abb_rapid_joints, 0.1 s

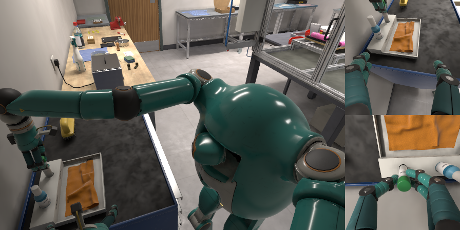R joints 116 7 117 51 77 94 69, 604 -297 97, 0 2 -100, 20 98 2, 12, tips 0 -14 144, 12 15 146, -12 15 146. L joints 80 45 -52 83 -66 61 -141, 531 -24 105, 1 -80 -61, -99 7 -11, 126, tips 0 75 145, 12 -74 146, -12 -74 147. Torso joints 481. Base. Camera 472 309 619, -42 -69 -60, -85 53 -1
T_ROB_R: MoveAbsJ [115.9,6.7,116.7,51.3,77.3,93.6,68.7], vmax, fine, tool0;
T_ROB_R: g_MoveTo 12.1;
T_ROB_R: Set_thumb [0.0,-14.5,143.9];
T_ROB_R: Set_index [11.5,14.6,145.8];
T_ROB_R: Set_middle [-11.5,14.8,145.6];
T_ROB_L: MoveAbsJ [79.8,44.9,-52.3,82.8,-65.9,61.1,-141.3], vmax, fine, tool0;
T_ROB_L: g_MoveTo 126.1;
T_ROB_L: Set_thumb [0.0,75.0,145.3];
T_ROB_L: Set_index [11.5,-74.2,146.2];
T_ROB_L: Set_middle [-11.5,-74.0,146.7];
Set_torso [480.6];
Set_base [0.0,0.0,0.0];

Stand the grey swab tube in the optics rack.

T_ROB_R: MoveAbsJ [115.7,6.4,116.8,51.6,77.5,93.3,68.5], vmax, fine, tool0;
T_ROB_R: g_MoveTo 0.0;
T_ROB_R: Set_thumb [0.0,-2.7,139.3];
T_ROB_R: Set_index [11.5,5.1,142.4];
T_ROB_R: Set_middle [-11.5,5.2,142.3];
T_ROB_L: Set_thumb [0.0,74.7,145.1];
T_ROB_L: Set_index [11.5,-73.6,146.3];
T_ROB_L: Set_middle [-11.5,-73.6,145.9];
Set_base [-0.1,-0.2,0.0];
